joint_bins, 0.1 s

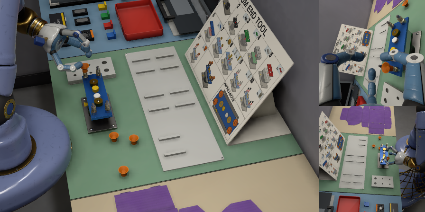R joints -53 31 26 124 -62 95 -17, 327 199 163, 69 -65 -32, -23 23 -95, 40, tips 0 -28 133, 24 14 133, -24 14 133. Torso joints 539. Base. Camera 162 -987 1092, 22 69 -69, 95 -31 0

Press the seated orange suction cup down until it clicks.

137 115 131 130 133 115 116 71 128 128 128 128 128 128 128 128 128 128 128 128 128
